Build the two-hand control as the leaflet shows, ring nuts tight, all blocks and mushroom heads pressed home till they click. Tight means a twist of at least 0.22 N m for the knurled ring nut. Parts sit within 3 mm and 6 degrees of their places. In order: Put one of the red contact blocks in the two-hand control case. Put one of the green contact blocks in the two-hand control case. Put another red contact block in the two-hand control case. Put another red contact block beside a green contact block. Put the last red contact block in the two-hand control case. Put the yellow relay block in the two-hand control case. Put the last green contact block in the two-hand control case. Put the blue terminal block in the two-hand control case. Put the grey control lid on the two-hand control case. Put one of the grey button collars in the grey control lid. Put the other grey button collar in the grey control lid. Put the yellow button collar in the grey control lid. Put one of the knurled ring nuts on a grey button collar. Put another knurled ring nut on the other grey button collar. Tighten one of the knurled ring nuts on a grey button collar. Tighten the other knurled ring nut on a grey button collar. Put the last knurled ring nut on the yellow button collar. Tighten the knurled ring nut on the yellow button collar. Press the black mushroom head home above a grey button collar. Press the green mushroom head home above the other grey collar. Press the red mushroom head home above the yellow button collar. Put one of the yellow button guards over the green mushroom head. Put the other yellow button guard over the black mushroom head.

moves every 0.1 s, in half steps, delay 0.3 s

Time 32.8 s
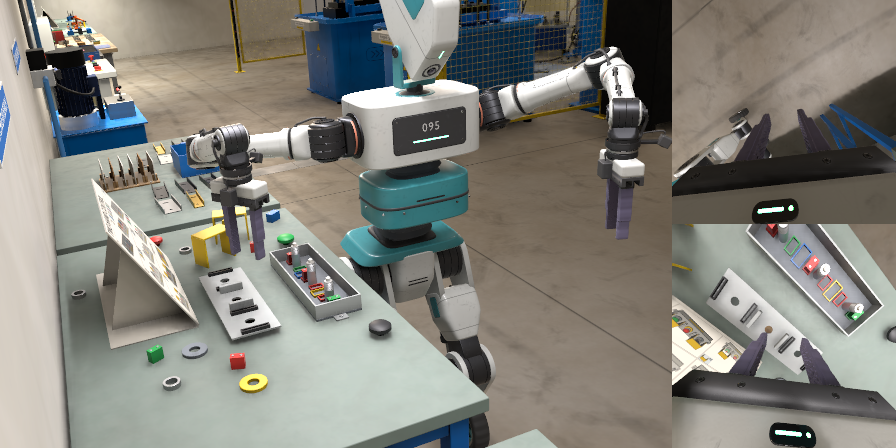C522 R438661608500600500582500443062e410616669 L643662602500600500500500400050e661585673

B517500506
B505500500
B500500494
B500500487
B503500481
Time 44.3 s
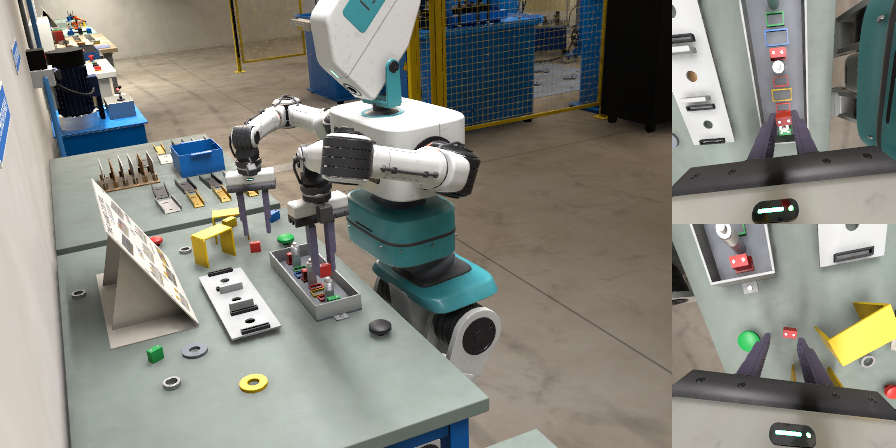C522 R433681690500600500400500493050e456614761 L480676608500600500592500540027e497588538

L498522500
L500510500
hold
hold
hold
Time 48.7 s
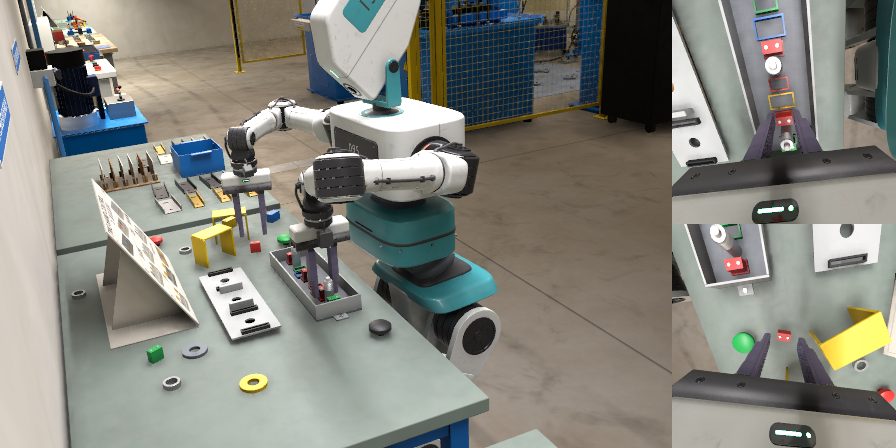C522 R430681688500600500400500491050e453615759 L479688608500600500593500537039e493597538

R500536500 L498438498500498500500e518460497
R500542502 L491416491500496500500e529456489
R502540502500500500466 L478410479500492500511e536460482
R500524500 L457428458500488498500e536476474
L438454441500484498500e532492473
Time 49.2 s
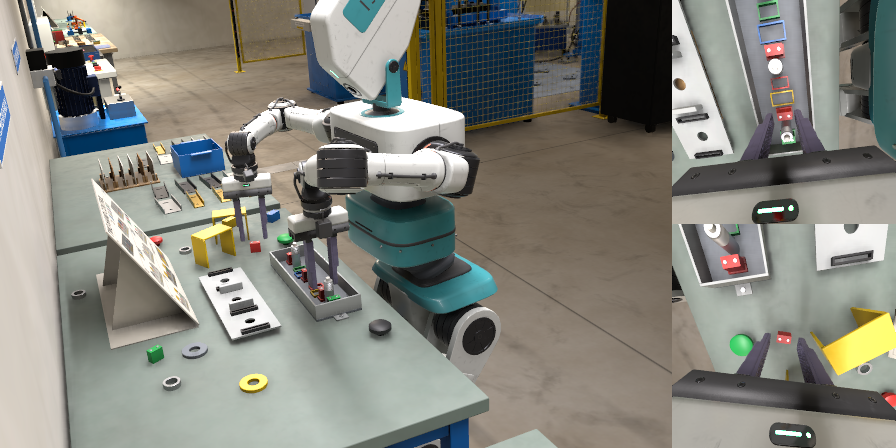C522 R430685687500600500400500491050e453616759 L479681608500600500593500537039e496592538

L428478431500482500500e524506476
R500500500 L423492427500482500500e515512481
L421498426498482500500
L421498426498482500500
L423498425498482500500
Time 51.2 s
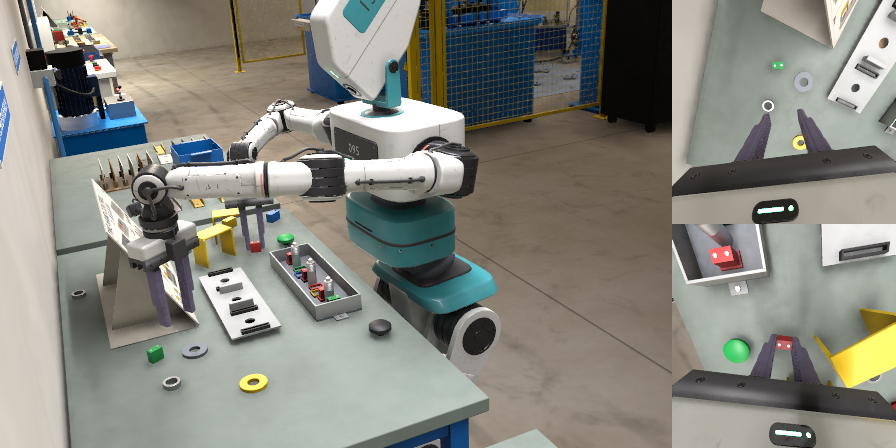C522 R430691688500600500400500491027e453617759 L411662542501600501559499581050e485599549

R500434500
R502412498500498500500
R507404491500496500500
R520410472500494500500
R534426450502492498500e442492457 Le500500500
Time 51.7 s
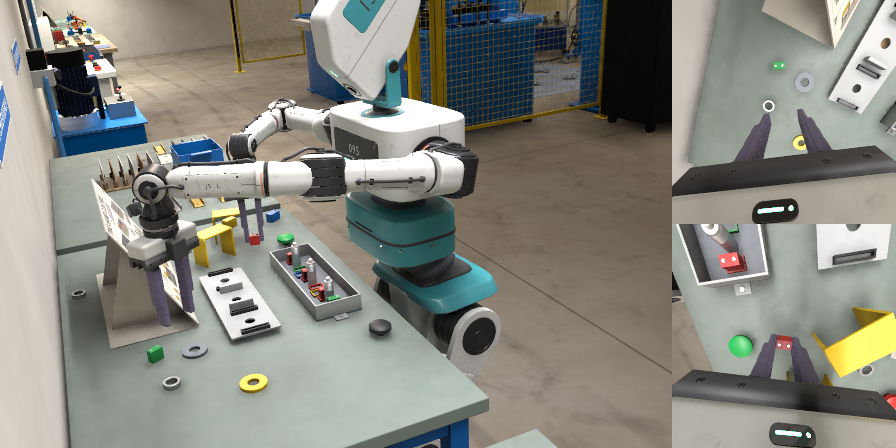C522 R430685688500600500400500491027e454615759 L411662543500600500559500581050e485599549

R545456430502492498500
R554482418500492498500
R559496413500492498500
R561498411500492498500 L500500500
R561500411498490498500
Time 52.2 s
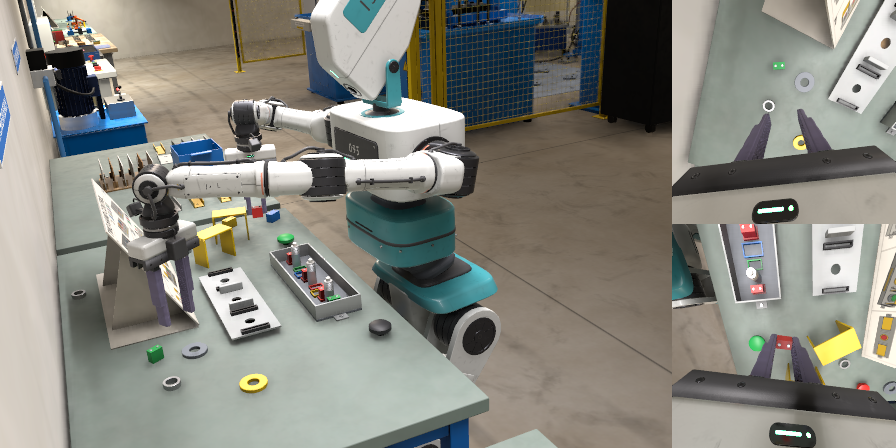C522 R437662677499600500401499485027e442613750 L411662543500600500559500581050e486599549

R561500413498490498500
R561500413498492498500e462474378
R559500411498492500500e475458381
R559500411498492500500e485466381
R557506414498492498500e497484381
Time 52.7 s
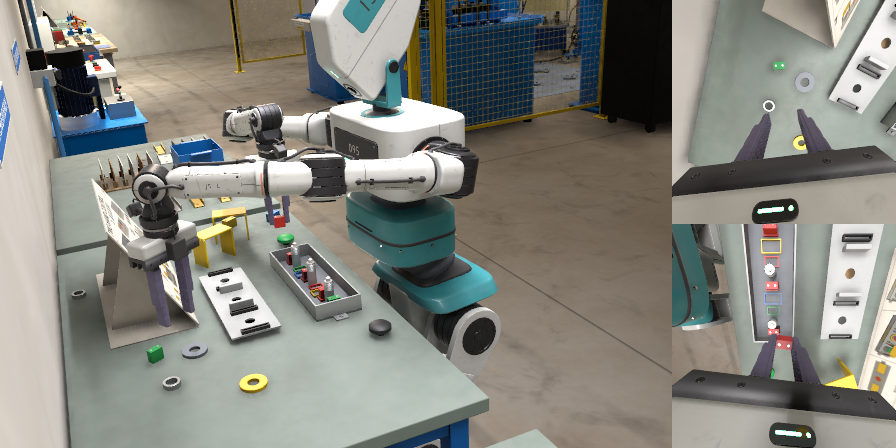C522 R454661654500600501403500476027e423612719 L411662542500600500559500581050e485599549

R554524418498492498500
R547546430498492498500
R533572452498492498500
R516588475498494498500
R504582489
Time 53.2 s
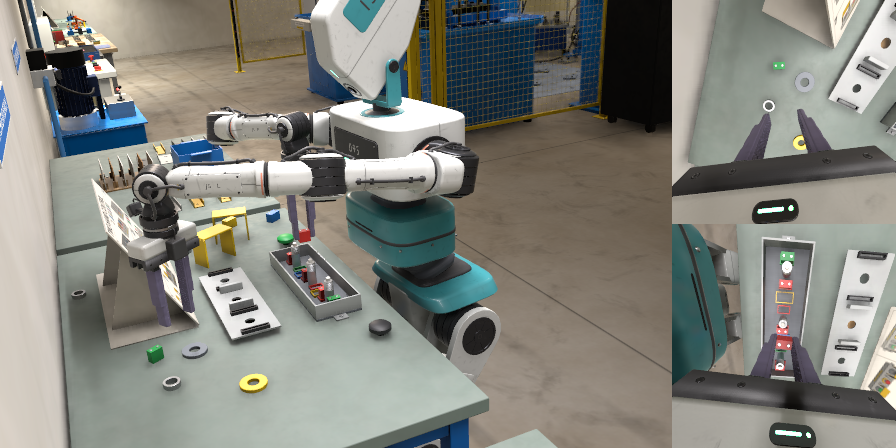C522 R469662632499600501405500470027e420606685 L411662542500600500559500581050e485599549

R499564496498498500500
R500540500
R500522502
R498510500
hold
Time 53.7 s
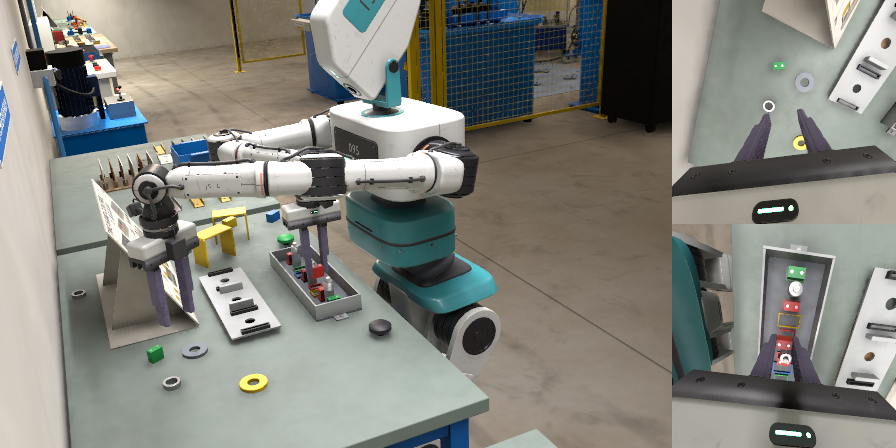C522 R475684623500600500406500465027e422617676 L411662543500600500559500581050e485599549

R500500500
hold
hold
hold
hold
R497500496
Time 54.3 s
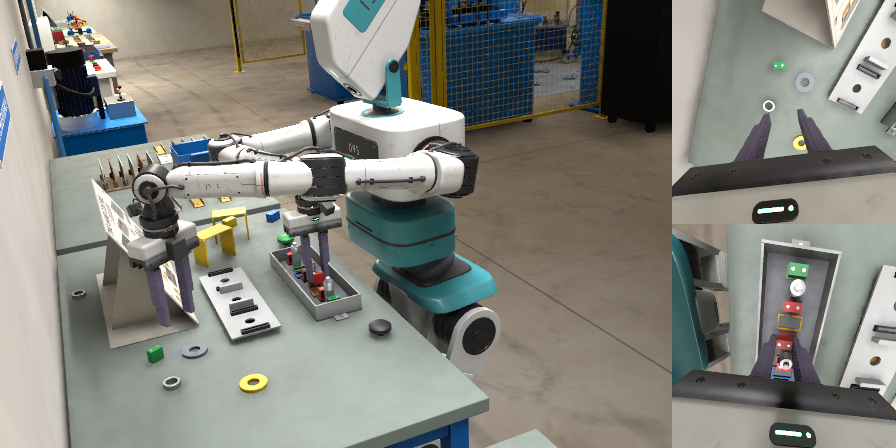C522 R475687623500600500406500465027e422619676 L411662542500600500559500581050e486599549

R495500495
R495500495
R495500495500498500500
R495502497
R498506498
R500510500
R500512500
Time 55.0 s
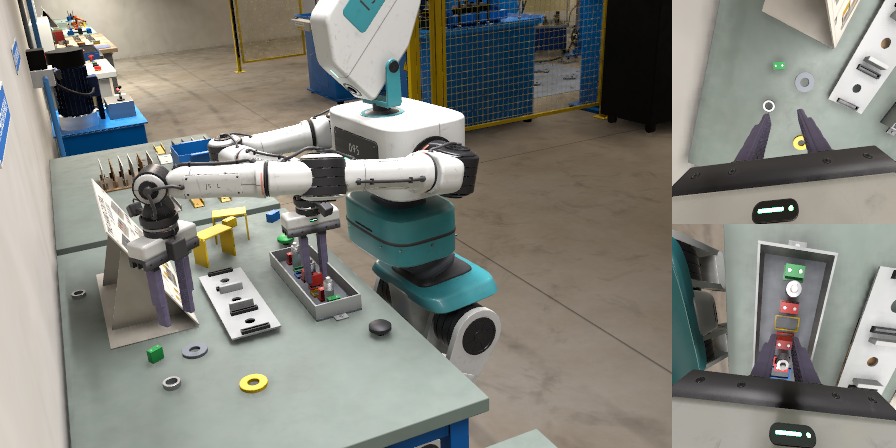C522 R474687622500600500407500464027e422619676 L411662542500600500559500581050e486599549

R498512500
R498510500
R500514500
R504520499
R502522500
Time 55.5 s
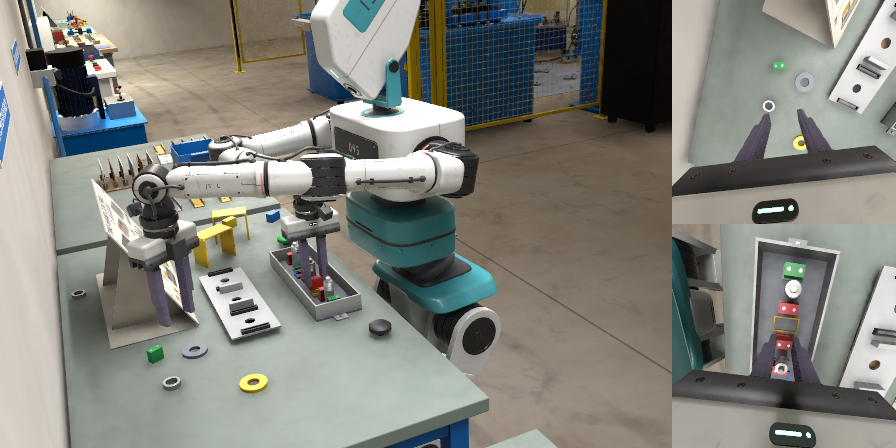C522 R474689622500600500407500464027e422620676 L411662543500600500559500581050e486599549

R500522500
R500510500
R500498500
R500494500
L500498500
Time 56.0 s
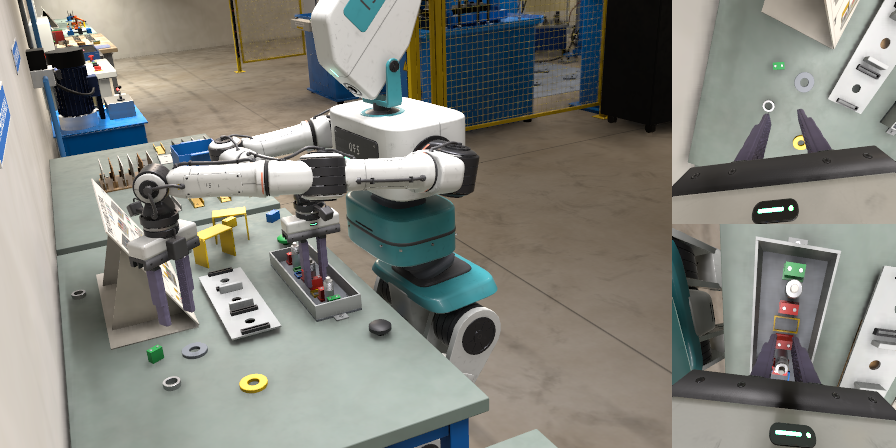C522 R474689622500600500407500464027e422621676 L411662543500600500559500581050e485599549

hold
hold
R500494500500500500512
hold
hold
hold
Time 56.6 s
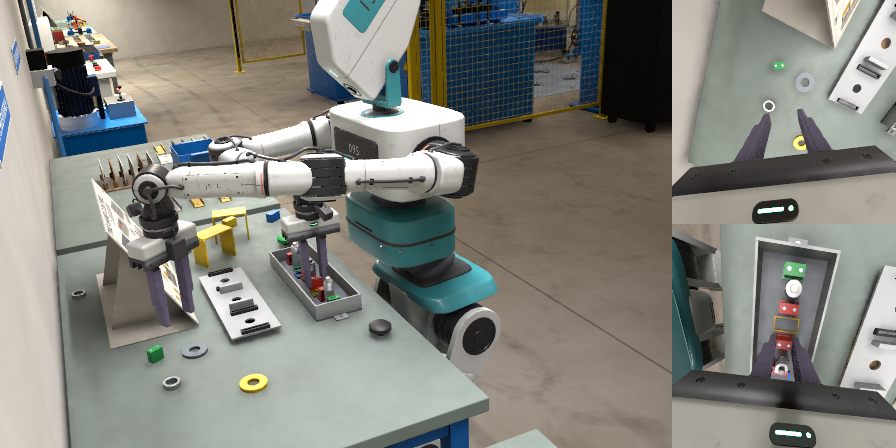C522 R474689622500600500407500464027e422621676 L411662542500600500559500581050e485599549

hold
hold
R500496500
R500468500
R498436502
R494416513500498500500e496446515 Le500500500
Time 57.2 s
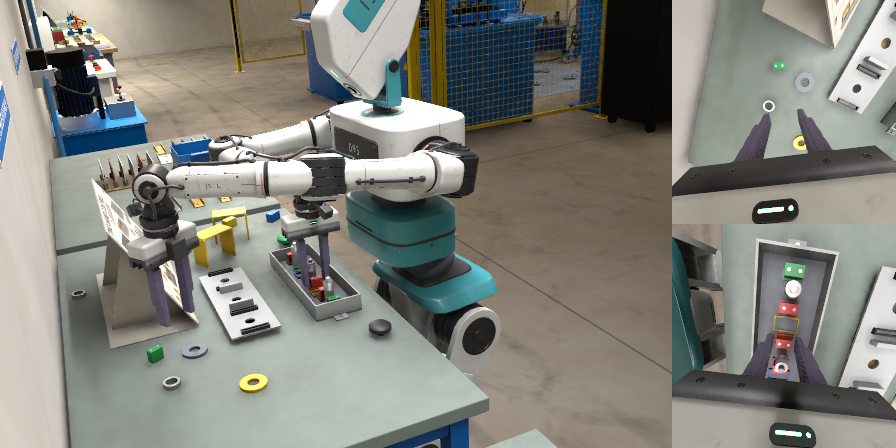C522 R474688622500600500407500464039e422620676 L411662542500600500559500581050e485599549

R484410529500494500523
R470430555500490500500
R458458580502490500500
R450482593502490500500
R449498595502488500500
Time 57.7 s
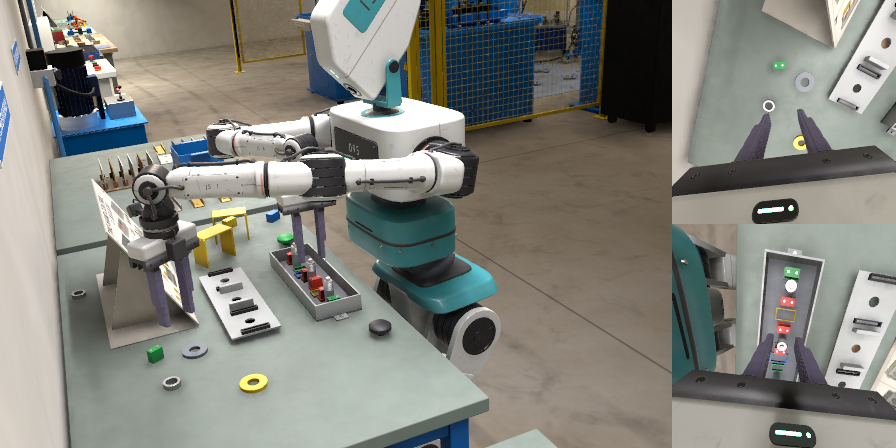C522 R472673624500600499407499463039e421610680 L411662542500600500559500581050e485599549

R449502595502488500500
R447502596502488500500
R442502592502490500500
R440502591502490500500
R444502594502488502500
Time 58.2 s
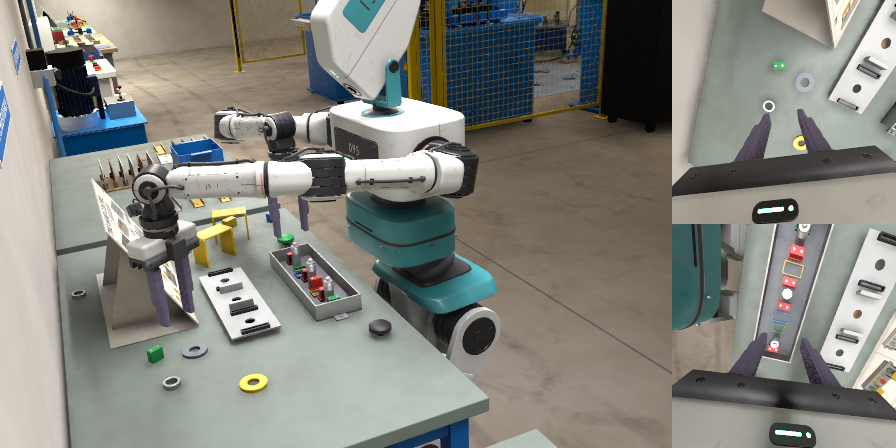C522 R460665646500600499412499453062e422610714 L411662542500600500559500581050e486599549

R451500597502490502500
R455500598502490502500
R455500598502488502500
R453500599502488502500
R451500597502490500500
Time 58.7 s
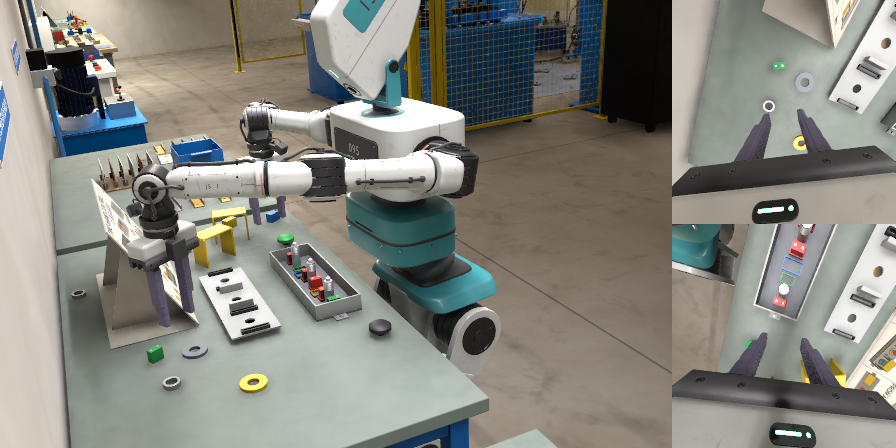C522 R443665675500600499417500443062e441613749 L411662542500600500559500581050e486599549

R449502595502490500500
R447502596500488502500e563500528
R449500595500488502500e552504518
R448500593502488502500
R448502593502488502500
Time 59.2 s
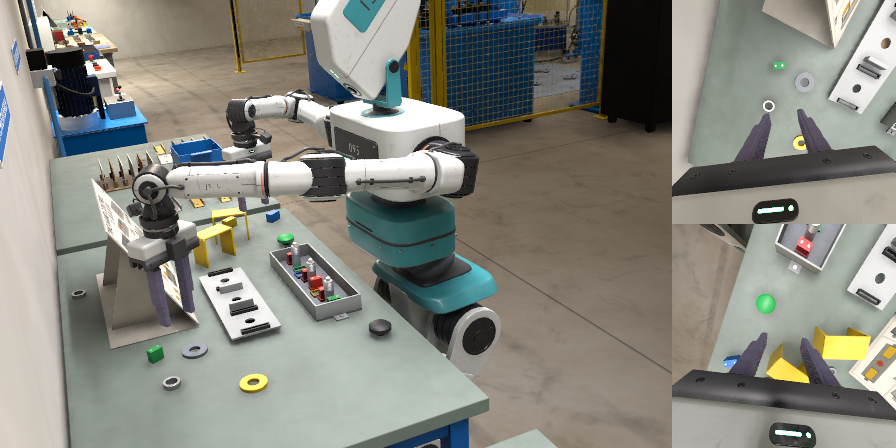C522 R430665702501600499424500435062e467611766 L411662542500600500559500581050e486599549

R448506593502490502500
R450522589502490502500
R456542578502490500500
R471560549502492500500
R485564523502494502500e502504502
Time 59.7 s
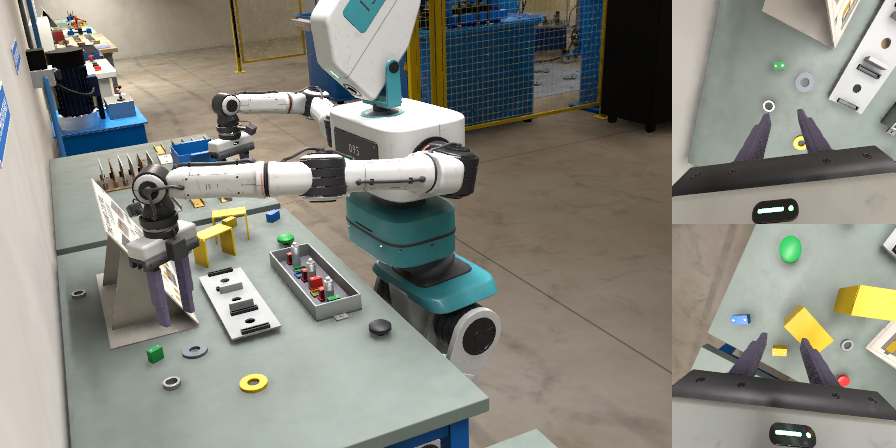C522 R416666728500600499431500427062e477611770 L411662542500600500559500581050e485599549

R493548507
R496526499
R500512498
hold
hold
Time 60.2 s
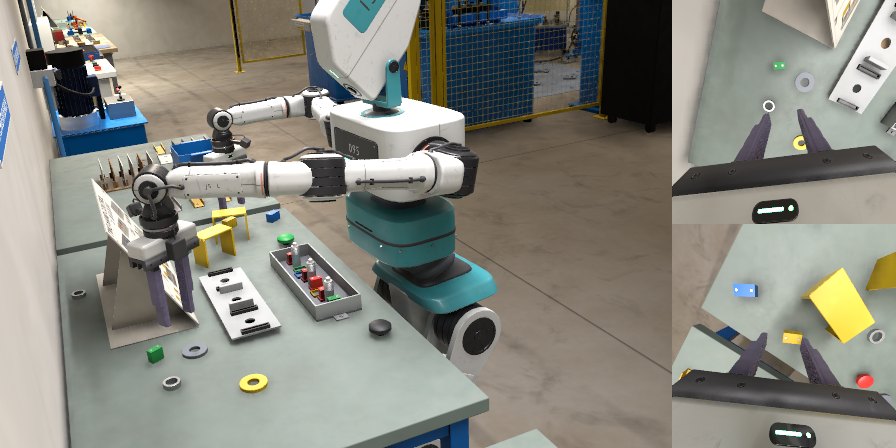C522 R409678740501600500436500423062e478611770 L411662542500600500559500581050e485599549

hold
hold
R488486490498498500500
R479478481498496500500
R483490484
R491508493
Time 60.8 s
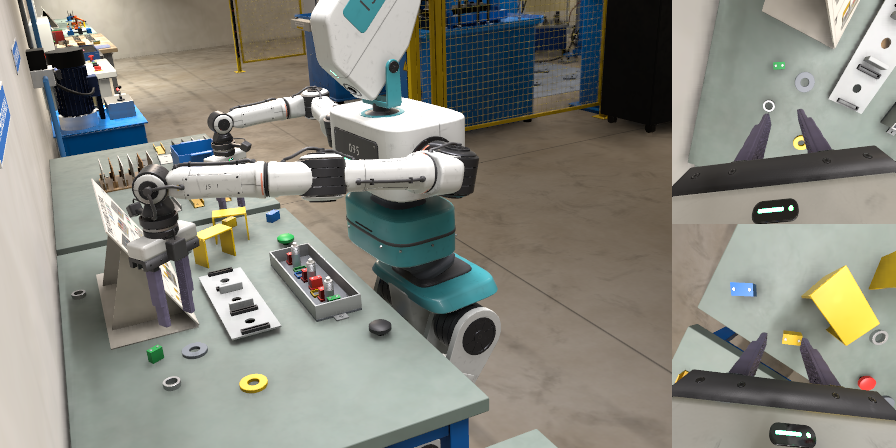C522 R409681740500600500436500423062e478611770 L411662542500600500559500581050e485599549

R498514498
R500512500
R500508500
hold
hold
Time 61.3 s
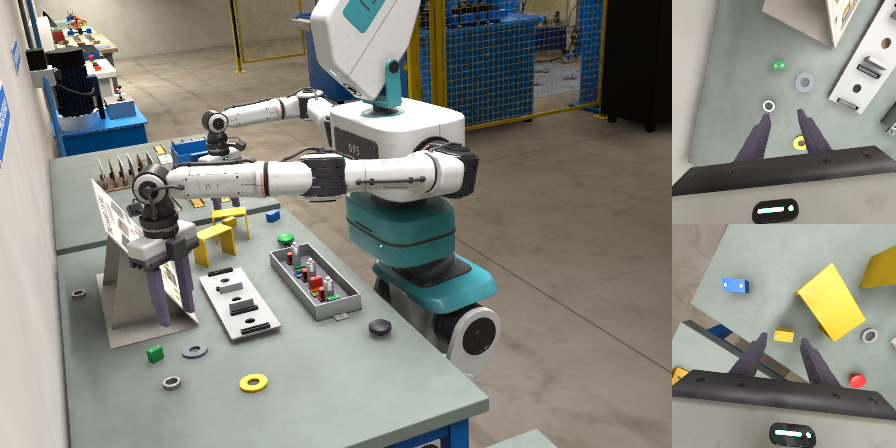C522 R406679737500600500437500422062e474611769 L411662542500600500559500581050e485599549

hold
hold
R500518500500498500500
R500538500
R502546502
R500540502
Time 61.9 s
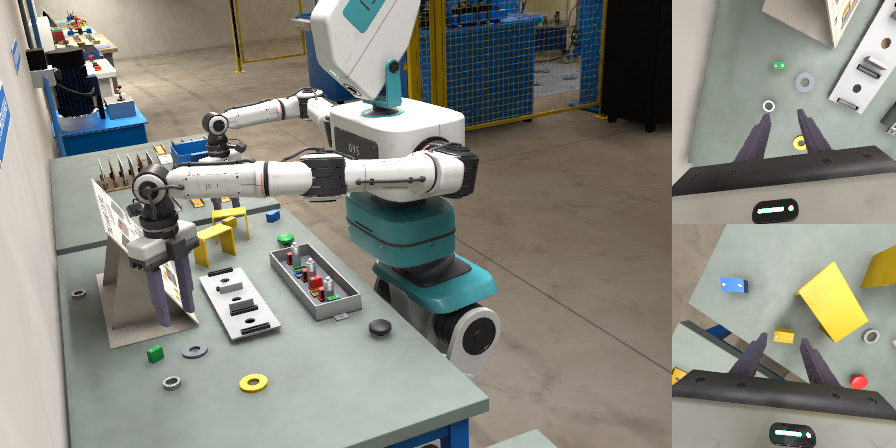C522 R405681737500600499438500422062e474611769 L411662542500600500559500581050e485599549

R500524500
R500508500
hold
R500498500500500500466
hold
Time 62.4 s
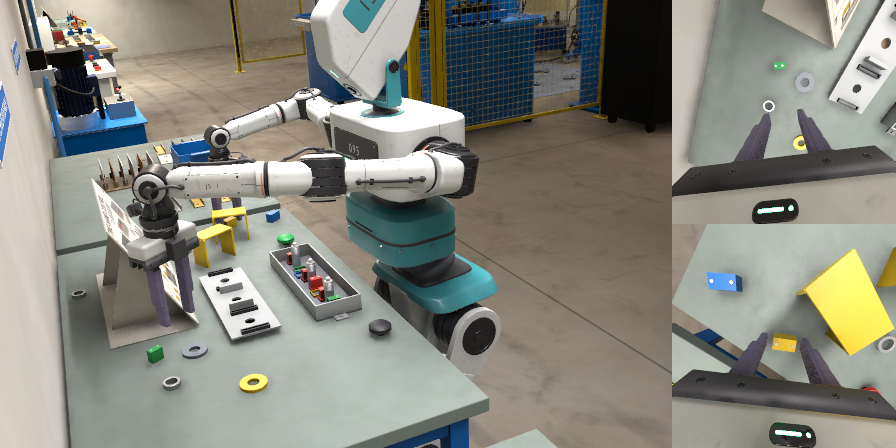C522 R406691737500600500438500421062e473611769 L411662542500600500559500581050e485599549

R500500500
hold
hold
hold
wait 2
R500466500
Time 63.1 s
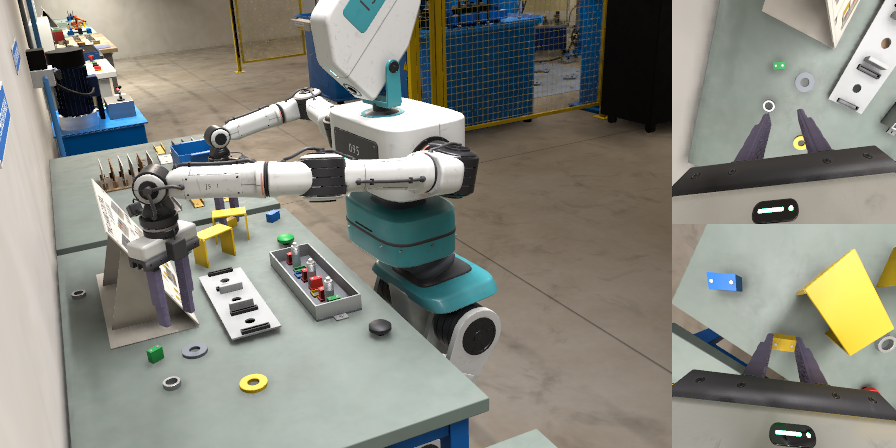C522 R406691737500600500438500421039e473611769 L411662542500600500559500581050e485599549

R500430498
R503410495500502500500
R510406486500506500500e498508500
R523418464500508500500
R535436440502510498500
R544464420502510498500
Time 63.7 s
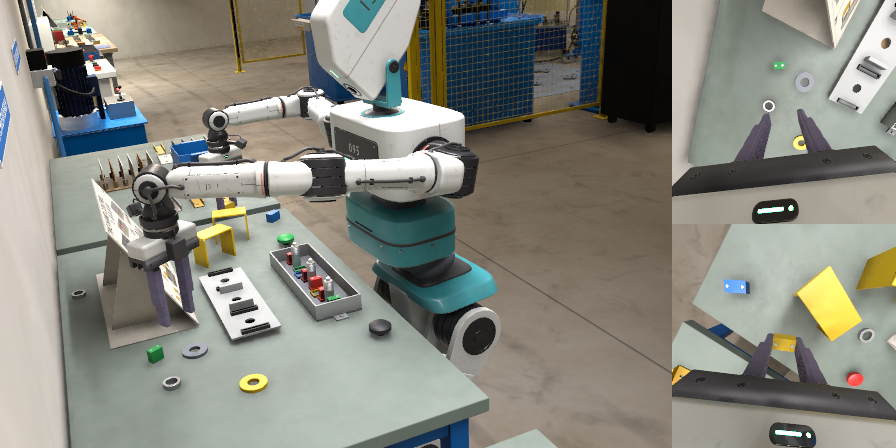C522 R406675737499600499437499422039e474611769 L411662542500600500559500581050e485599549

R550488411500510498500
R554500408498510498500
R554502408498510498500
R552500407498510498500
R552500407498512498500
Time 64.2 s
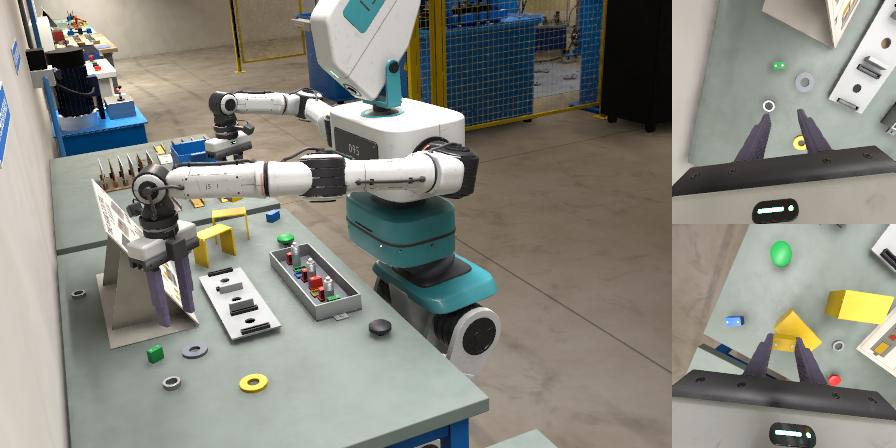C522 R417663718499600501430500428039e471612768 L411662542500600500559500581050e485599549

R554502406500512498500
R554502406500510498500
R554502406498510498500
R554500408498510498500e419496438 Le498500500
R554500408498510498500e417492424
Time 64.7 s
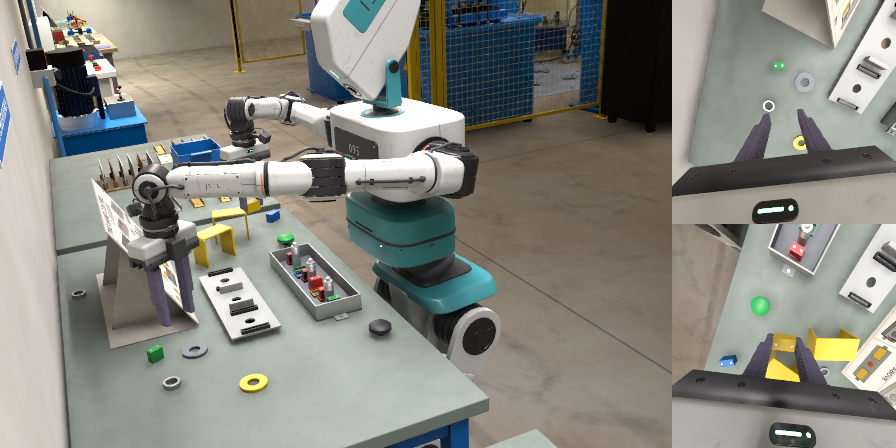C522 R432663692499600501423500436039e459612762 L411662543500600500559500581050e485599549

R552500407498510498500e416492408
R554502408498510498500e422490395
R552500409498510498500
R552500409498510498500
R552500409500510498500
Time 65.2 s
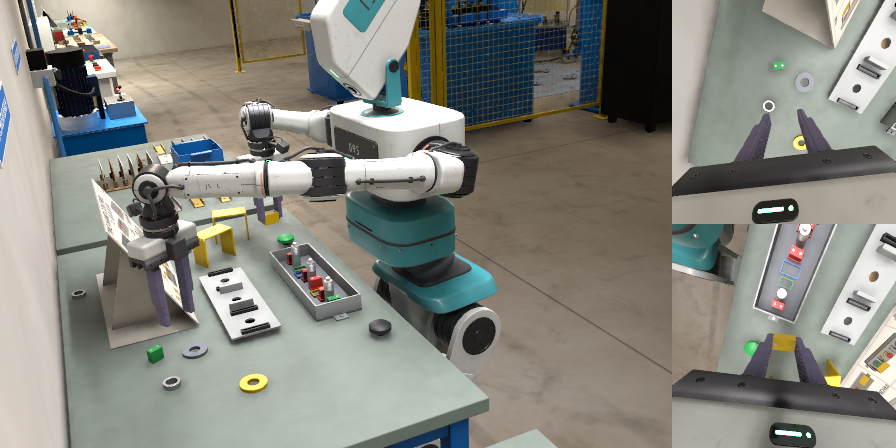C522 R447663667499600500417500444039e435612742 L411662542500600500559500581050e485599549

R552500409500510500500
R554498408498510500500
R554500408498510498500
R552502409498510498500
R548514411498510498500e515492392
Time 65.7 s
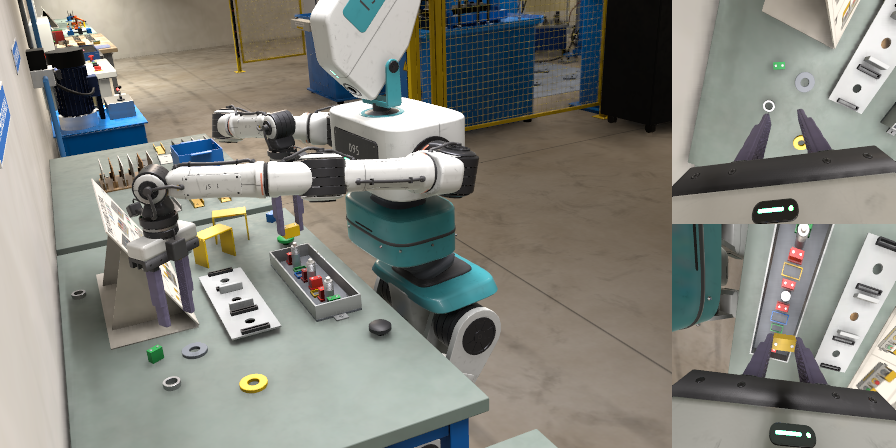C522 R461663642499600501412500452039e420608706 L411662542500600500559500581050e485599549

R545530418498510500500e519498406
R533560440498510500500
R520582462496508499500
R509580482496506499500
R501564496
